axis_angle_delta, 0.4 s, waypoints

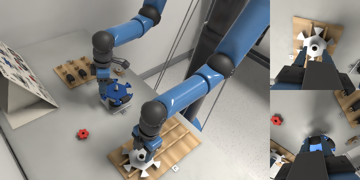R 524 -87 111, 0 0 -100, -50 -87 1, 39. L 561 222 62, 1 0 -100, 0 -100 0, 52. Base. Camera 908 463 796, -51 -48 -71, -76 64 11

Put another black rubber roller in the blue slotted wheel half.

right position: 0.0 -0.1 -1.1; rotation: 0.60 -0.79 0.12 0.1; gripper: 5.4
left position: 0.0 0.0 0.0; rotation: 0.77 -0.57 0.29 0.1
